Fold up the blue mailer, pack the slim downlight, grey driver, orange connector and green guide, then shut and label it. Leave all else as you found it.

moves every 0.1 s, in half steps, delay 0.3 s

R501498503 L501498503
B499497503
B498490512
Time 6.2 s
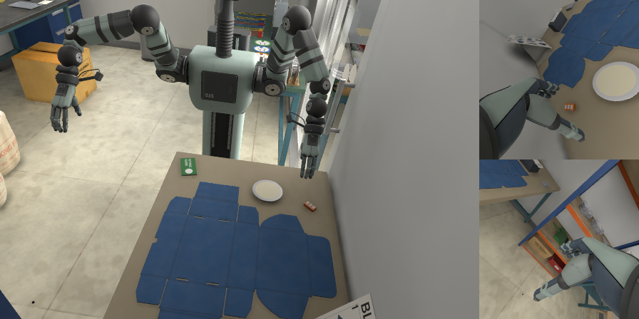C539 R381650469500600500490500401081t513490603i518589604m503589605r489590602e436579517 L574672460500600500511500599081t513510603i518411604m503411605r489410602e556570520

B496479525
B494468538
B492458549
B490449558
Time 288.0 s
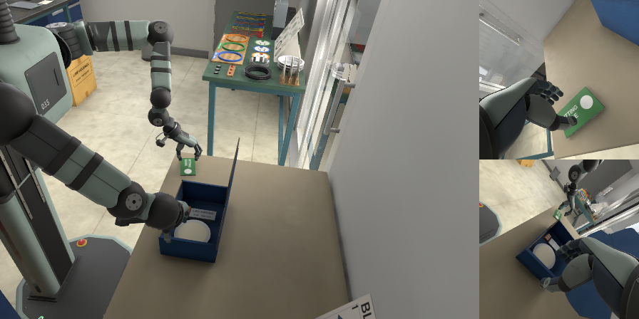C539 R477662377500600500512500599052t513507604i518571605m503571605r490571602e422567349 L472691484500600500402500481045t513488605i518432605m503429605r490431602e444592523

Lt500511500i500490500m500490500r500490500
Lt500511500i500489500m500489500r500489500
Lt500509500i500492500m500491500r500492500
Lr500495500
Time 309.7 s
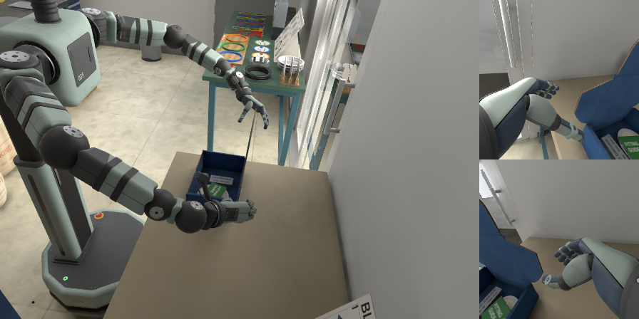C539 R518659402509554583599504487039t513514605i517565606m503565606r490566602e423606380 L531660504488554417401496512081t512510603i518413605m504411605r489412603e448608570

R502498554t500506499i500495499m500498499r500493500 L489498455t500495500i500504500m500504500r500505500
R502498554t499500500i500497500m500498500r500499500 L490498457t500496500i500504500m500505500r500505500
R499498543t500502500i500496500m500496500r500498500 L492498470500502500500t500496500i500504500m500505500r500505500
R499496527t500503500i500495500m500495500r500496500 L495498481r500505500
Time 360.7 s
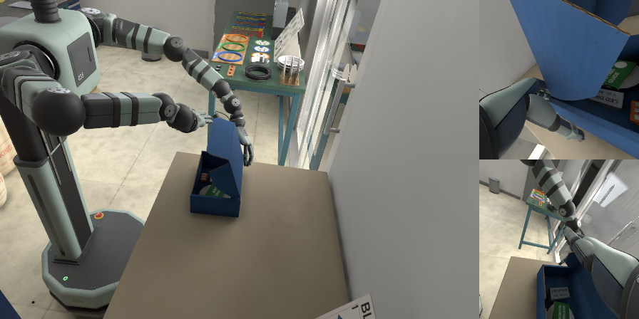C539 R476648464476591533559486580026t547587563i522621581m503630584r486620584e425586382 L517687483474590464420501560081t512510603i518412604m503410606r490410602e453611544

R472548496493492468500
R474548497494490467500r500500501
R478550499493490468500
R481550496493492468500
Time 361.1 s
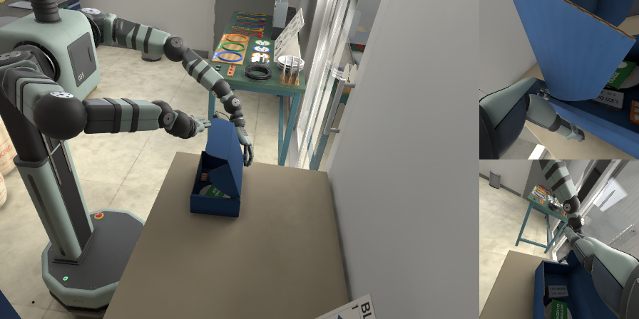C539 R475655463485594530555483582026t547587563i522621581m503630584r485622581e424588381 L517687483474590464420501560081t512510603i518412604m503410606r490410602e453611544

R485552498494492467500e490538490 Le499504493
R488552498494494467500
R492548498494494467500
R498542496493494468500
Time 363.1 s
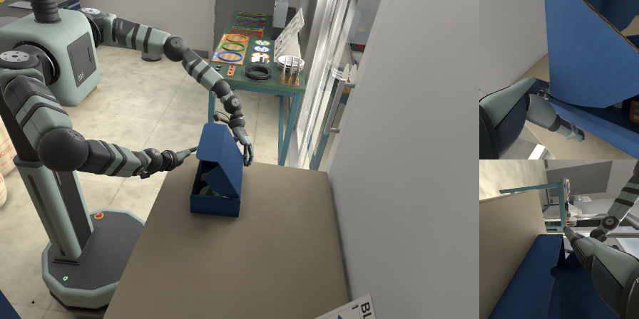C539 R481684458563577507514479597026t547587563i522621581m503630584r485622582e422609380 L517687483474590464420501560081t512510603i518412604m503410606r490410602e453610544

R513502498494498490500
R512500500496498491500
R506500501
R501500503499500497500
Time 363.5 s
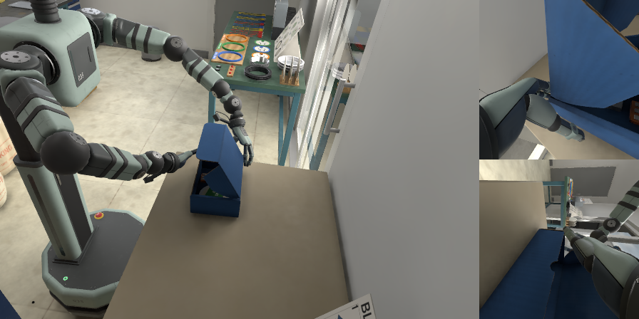C539 R484685457569572506511481598026t547587563i522621581m503630584r485622582e423610381 L517687483474590464420501560081t512510603i518412604m503410606r490410602e453610544

hold
hold
hold
hold
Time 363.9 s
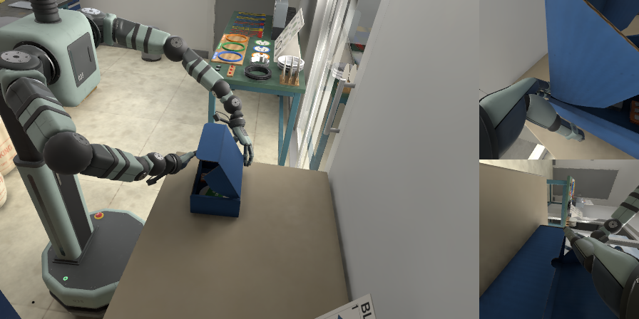C539 R486685457572570505510482598026t547587563i522621581m503630584r485622582e423611382 L517687483474590464420501560081t512510603i518412604m503410606r490410602e453610544

hold
R499496502
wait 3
R468480505504504514500
R439462509510506527500
R434448511512508532500
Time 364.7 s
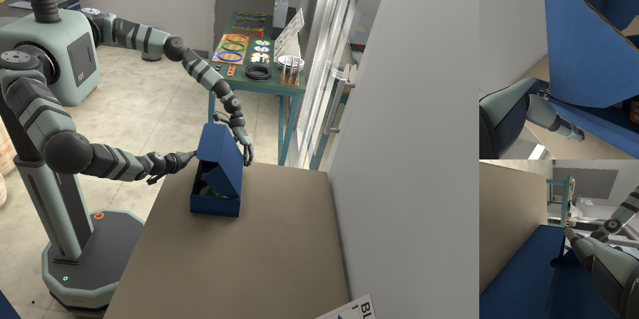C539 R486684457572570505510482598026t547587563i522621581m503630584r485622582e423611382 L517687483474590464420501560081t512510603i518412604m503410606r490410602e453610544

R446446511511508534500
R462440511512508536500
R473438510512508536500
R479436509512508536500e493456496
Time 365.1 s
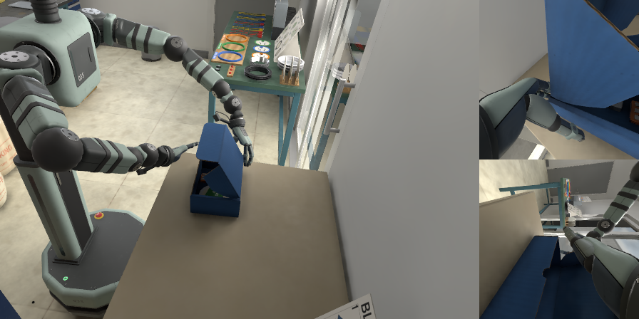C539 R477678459561579507517479596026t547587563i522621581m503630584r485622582e420605378 L517687483474590464420501560081t512510603i518412604m503410606r490410602e453610544

R480436507512510536500e491462495
R480436507512510536500e496460500
R486440508510508535500
R500446509512508536500
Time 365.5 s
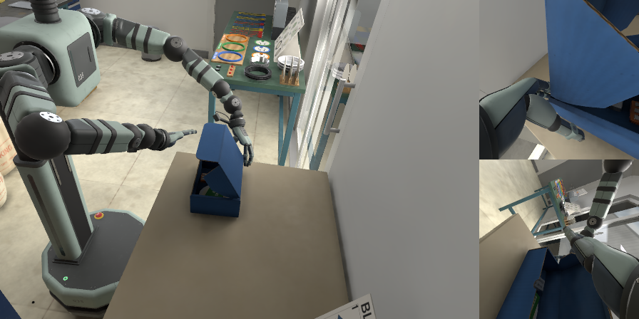C539 R470666460539591511528476593026t547587563i522621581m503630584r485622582e417595375 L517687483474590464420501560081t512510603i518412604m503410606r490410602e453611544

R517452507512510536500
R531458506512510536500
R538470506511510534500
R541492505509508528500
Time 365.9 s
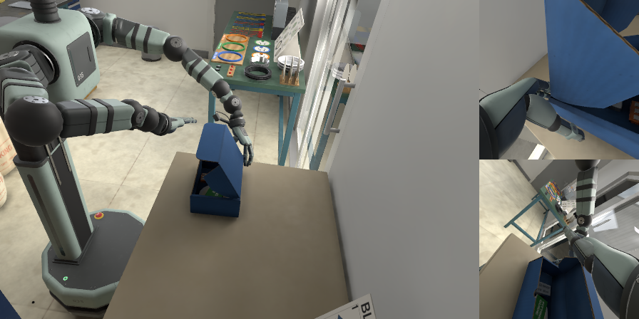C539 R467654462516597517540478589026t547587563i522621581m503630584r485622582e416587375 L517687483474590464420501560081t512510603i518412604m503410606r490410602e453610544

R537514503507506520500
R524526502506504510500
R511526501
R497526501499500497500
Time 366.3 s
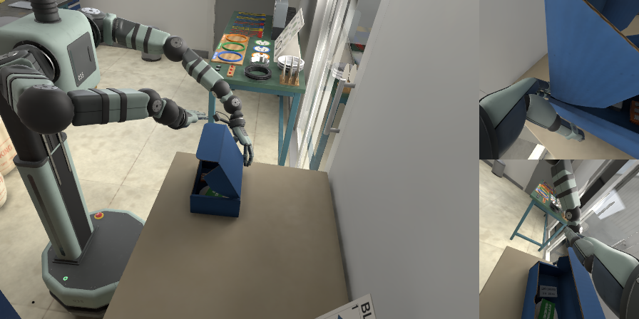C539 R474648463494597525551482584026t547587563i522621581m503630584r485622582e421583380 L517687483474590464420501560081t512510603i518412604m503410606r490410602e453610544

R491526500498498492500
R484534500497496485500
R479542500495496476500r500500499
R478546499494494474500r500500499e491532488
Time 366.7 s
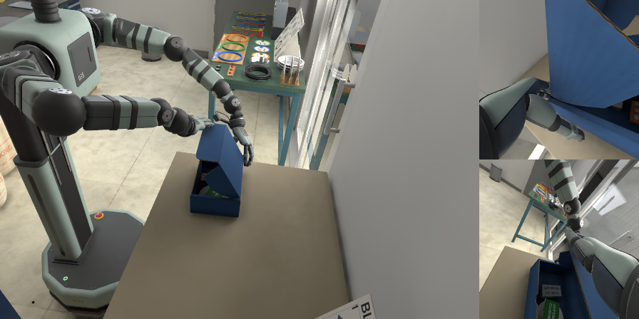C539 R477654463490596527553482583026t547587563i522621581m503630584r485622582e424586382 L517687483474590464420501560081t512510603i518412604m503410606r490410602e453610544

R479546497495494476500r500499500
R480548498494494474500
R485548498495494472500r499501500
R489550499495494472500
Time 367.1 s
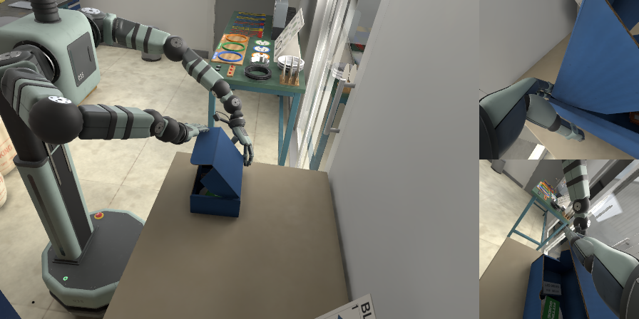C539 R474662463503597524547477585026t547587563i522621581m503630584r485622581e423591380 L517687483474590464420501560081t512510603i518412604m503410606r490410602e453610544

R492548498495494472500r499499502
R497540498492494473500r499498502
R504532498492494474500
R508522498491496476500
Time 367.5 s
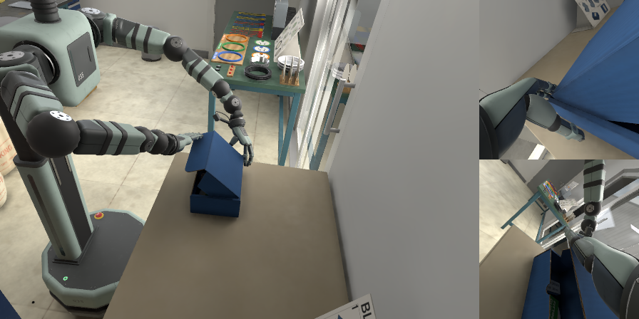C539 R472672462521595521538472588026t547587563i522621581m503630584r485624579e421597378 L517687483474590464420501560081t512510603i518412604m503410606r490410602e453610544

R511518497488496477500r500497503
R514514496489496480500r500496504
R514514496490496481500
R508508498494498487500r499497504
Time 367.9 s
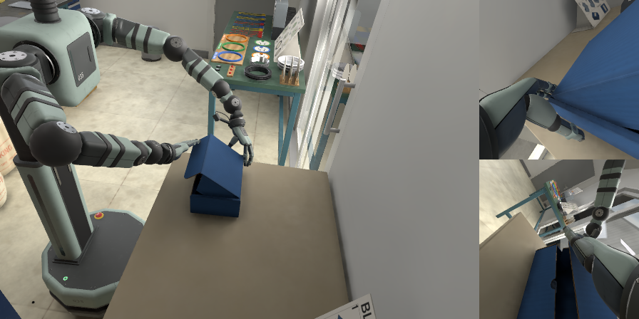C539 R474680461539590517528471591026t547587563i522621581m503630584r485624579e421603378 L517687483474590464420501560081t512510603i518412604m503410606r490410602e453610544

Rr499498503
Rr499497504
R497500501499502502500
Li499498499
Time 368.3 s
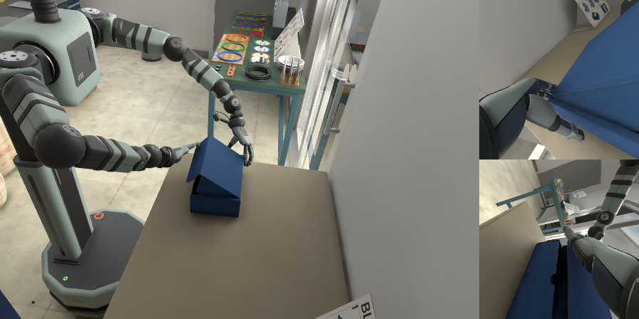C539 R476682460549586513522473594026t547587563i522621581m503630584r486622581e422605379 L517687483474590464420501560081t512510603i518412604m503410606r490410602e453611544

hold
R500500500498500499500r498497503
R504504500496500495500
R508506498494498490500
R510508499494498487500e502512504 Li501498499
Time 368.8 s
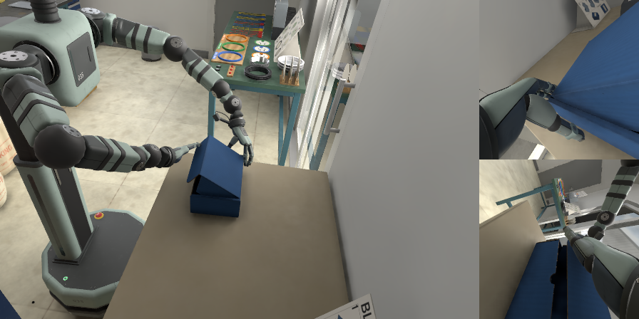C539 R476682460549586513523473594026t547587563i522621581m503630584r486622582e422605379 L517687483474590464420501560081t512510603i517411604m503410606r490410602e453611544

R511506497492498486500e501514503
R513506498492498486500
R513506498492498486500
R513506498494498487500r498496504 Li501497499
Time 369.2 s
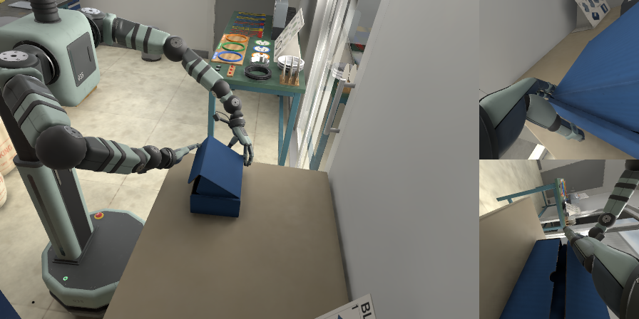C539 R478683459555583511519475595026t547587563i522621581m503630584r485622581e422606380 L517687483474590464420501560081t512510603i517412604m503410606r490410602e453611544

R511506497494498487500
R511506497492498486500
R513506498492500486500r499496504
R513504498492500486500 Li500501500
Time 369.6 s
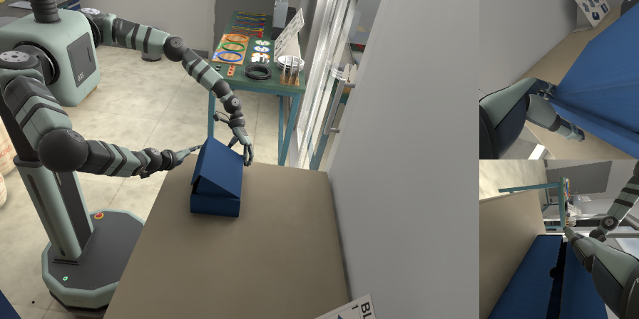C539 R481684458564577508514478597026t547587563i522621581m503630584r485622581e422609380 L517687483474590464420501559081t512510603i518410604m503410606r490410602e453611544

R513504498494498487500
Rr500496505 Li500502501
R503502499 Li500502501
Li501502501
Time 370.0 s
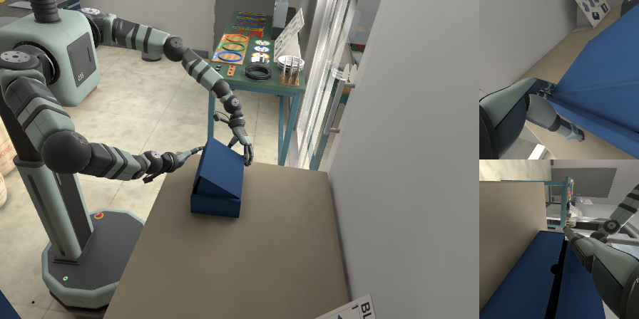C539 R483685458570571506511482598026t547587563i522621581m503630584r485622581e423610381 L517687483474590464420500559081t512510603i518408603m503410606r490410602e453611544

R500500500497502501500
Li501503501
hold
R499502502 Li500503501
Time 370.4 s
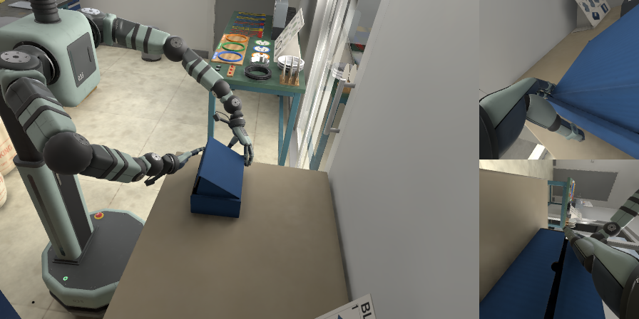C539 R484685457573568506509482598026t547587563i522621581m503630584r485622582e423611382 L517687483474590464420501559081t512510603i517409604m503410606r490410602e453611544

R499504502r499496504 Li500503501
R499508502499504502500
R499510502
R499512502 Li501503501
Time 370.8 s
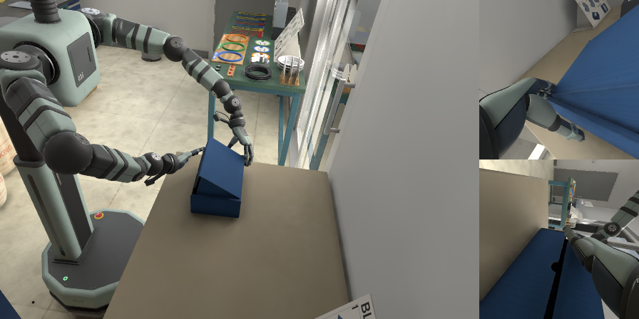C539 R484685457573568505509483598026t547587563i522621581m503630584r485622582e423611382 L517687483474590464420500559081t512510603i518410604m503410606r490410602e453611544

R499512502
R497510501
R497510501501502503500
R496510502 Li501503501
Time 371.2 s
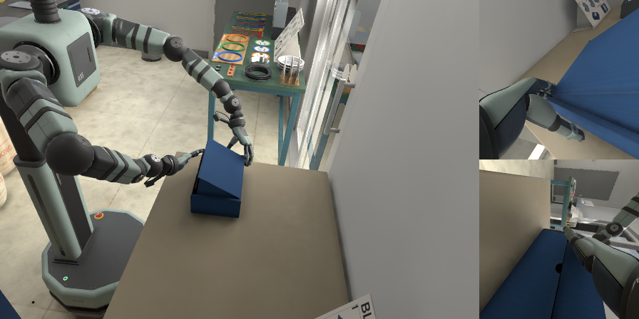C539 R484687458573568505509483598026t547587563i522621581m503630584r485622581e423612382 L517687483474590464420500559081t512510603i518411604m503410606r490410602e453611544

R496510502500504504500r500495505
R497508501
R499506502
hold
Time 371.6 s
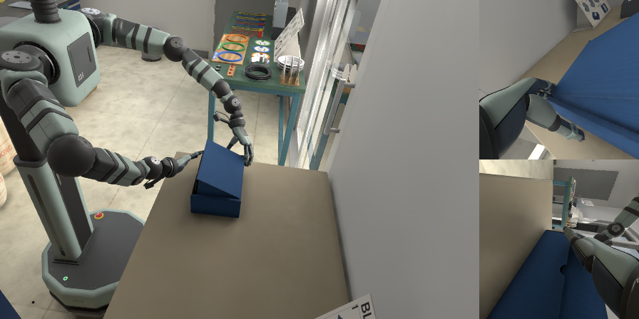C539 R483689458573569505510482598026t547587563i522621581m503630584r485622582e424614383 L517687483474590464420500559081t512510603i518411604m503410606r490410602e453611544

R500500500
hold
Rr498496504
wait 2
Li500504501
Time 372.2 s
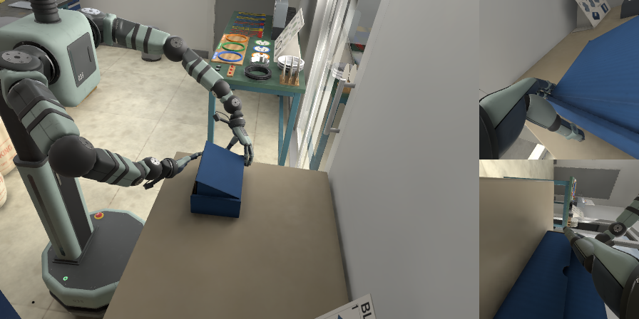C539 R483690458572569505511483598026t547587563i522621581m503630584r486621582e424614383 L517687483474590464420500559081t512510603i518412604m503410606r490410602e453611544

Li500505501
Rr498496504 Li500506501
Li500506502
Rr497496504 Li500507502
Li500509502
Li501510502
Li501510502
Li501510503
Rr498497504 Li501510503
Li501510502
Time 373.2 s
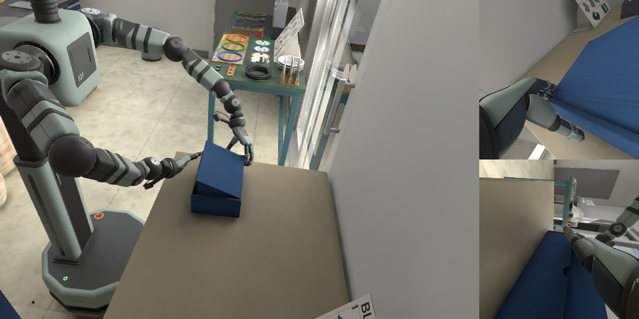C539 R483690458572569505510483598026t547587563i522621581m503630584r485621582e424614383 L517687483474590464419501559081t512510603i517415605m503410606r490410602e453611544

hold
hold
Rr498495505
hold
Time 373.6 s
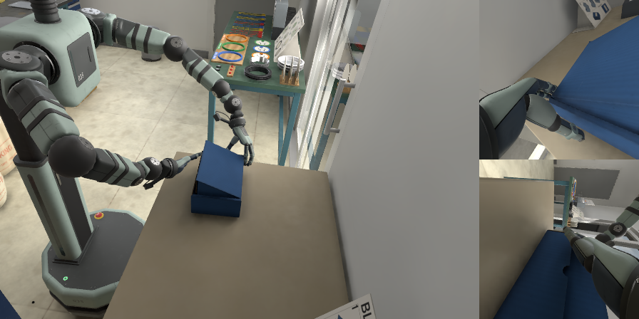C539 R483690458572569505510483598026t547587563i522621581m503630584r485622582e424614383 L518686483475590464419501559081t512510603i517417606m503410606r490410602e453610544

hold
Rr498496504
Rr498497503
hold
Rr498497503
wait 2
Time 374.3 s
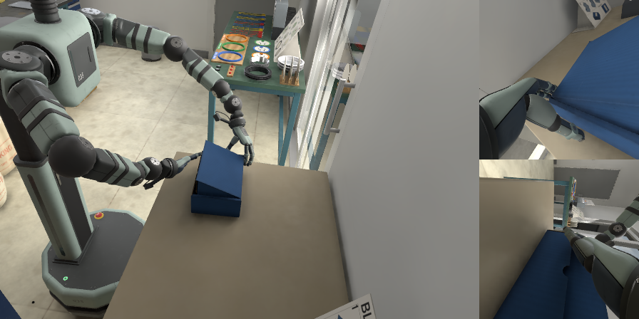C539 R483690458572569505511483598026t547587563i522621581m503630584r485622582e424614383 L518686483475590464419501559081t513510603i517417606m503410606r490410602e453610544

hold
hold
hold
hold
hold
Rr499497503
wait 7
Rr498496504
hold
hold
hold
hold
Rr499496504
hold
Rr499496505
hold
hold
Rr498496504
hold
Rr498497503
hold
hold
hold
hold
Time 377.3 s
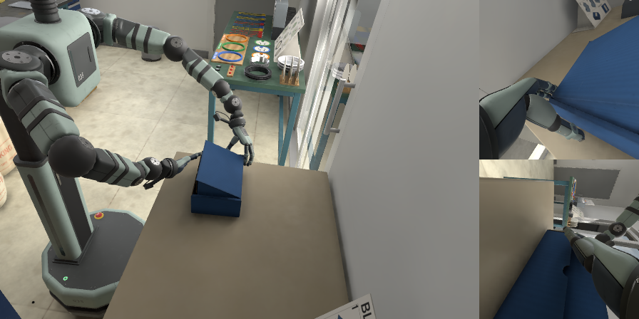C539 R483690458572569505511483598026t547587563i522621581m503630584r485622582e424614383 L518686483475590464419501559081t513510603i518417606m503410606r490410602e453610544

hold
hold
hold
Li502508502
hold
hold
Li501508501
Li501507501
hold
Li500506501
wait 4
Rr498496503
hold
hold
Rr498495504
Rr498496504
Rr498496505
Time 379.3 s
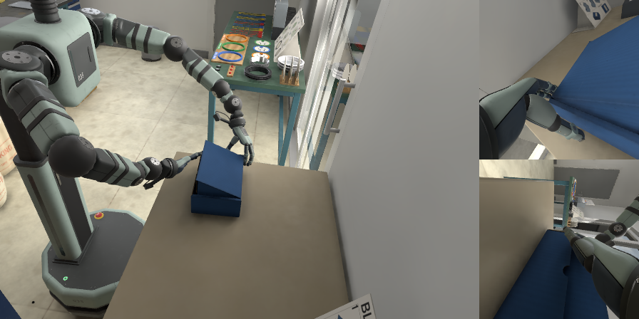C539 R483690458572569505511483598026t547587563i522621581m503630584r485621581e424614383 L518686483475590464419501559081t513510603i517418606m503410606r490410602e453610544

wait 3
Rr498496504 L499496502
L502488504
L504466505
L500442504
L482434504501502498500e504450537
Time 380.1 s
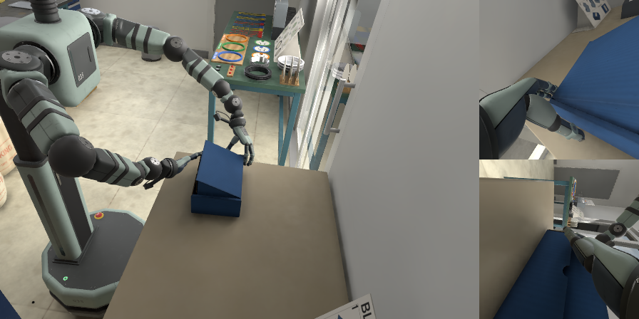C539 R483690458572569505510483598026t547587563i522621581m503630584r485621582e424614383 L518686483474590464420501559081t513510603i517419606m503410606r490410602e453611544

Rr499497504 L462440502504506498500i500496500
Rr500499502 L439452498506510494500i500489498
L423464493507512495500i500489497
Rr501500500 L417470492507512495500
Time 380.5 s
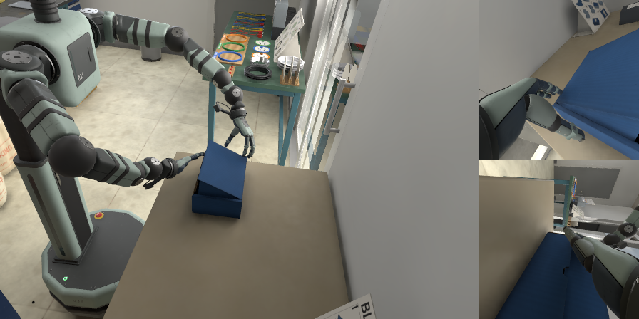C539 R483690458572569504511483598026t547587563i522621581m503630584r484619584e424614383 L516675483475590465420501560081t513510603i518424607m503410606r490410602e454603548

R499500502500500500500r501501499 L417472492507512495500
Rr501501498 L429484496505508496500
L441498499504506498500i500496499
R497498501 L458510501
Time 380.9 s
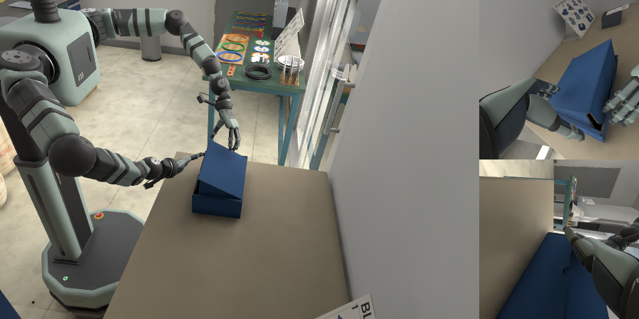C539 R483690458572570504511483598026t547587563i522621581m503630584r484620585e424614383 L501668482476593472425501566081t513510603i518414605m503410605r490410602e452591558

Rr500501499 L469514501
Rr500501499 L478516502
L486514501m500501500e501514503
L492510502e501514503
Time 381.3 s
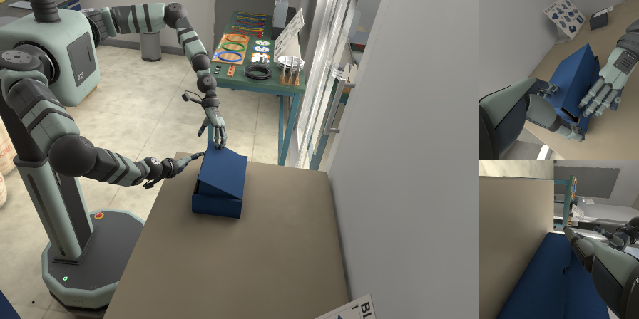C539 R483690458572570504511483598026t547587563i522621581m503630584r485620583e424614384 L491668482477594475428500569081t513510603i518412605m503410605r490410602e451587563

Lm501503500
hold
Lm500504501
R495498502 Lm500505501
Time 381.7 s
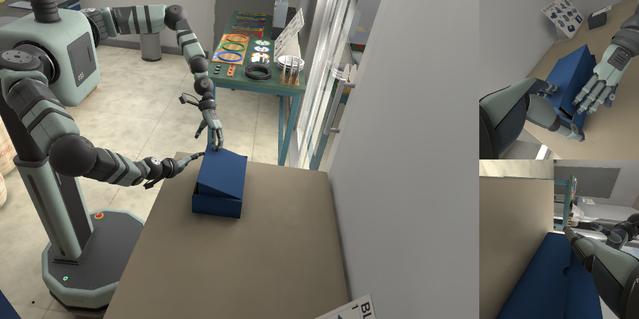C539 R483690458572570504511483598026t547587563i522621581m503630584r485621582e424614384 L489671482477594475428501569081t512510603i518412604m504408604r490410602e451589564

R484494500 L493506501
R471490495502502501500 L491514500m500505501
R461484487505506507500 L490518501m500505501
R457480478507514516500e468486468 L492516502
R454474472509520521500e461482464 L492516502m500504501
